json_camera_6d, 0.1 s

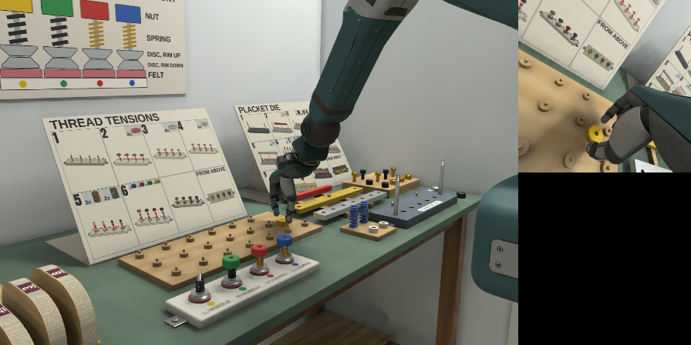R 53 94 1047, -1 98 22, -47 -19 86, 23, tips 15 21 124, 15 74 125, 6 43 74. Camera 341, 0 -98 -20
{"arm": {"position": [0.053, 0.094, 1.047], "rotation": [-0.882, 0.095, -0.461, -0.471, -0.195, 0.861], "gripper": 0.023, "thumb": [0.015, 0.021, 0.124], "index": [0.015, 0.074, 0.125], "middle": [0.006, 0.043, 0.074]}}

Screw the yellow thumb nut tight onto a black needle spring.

{"arm": {"position": [0.053, 0.101, 1.050], "rotation": [-0.882, 0.094, -0.462, -0.472, -0.196, 0.860], "gripper": 0.023, "thumb": [0.015, 0.021, 0.124], "index": [0.015, 0.074, 0.125], "middle": [0.006, 0.044, 0.074]}}
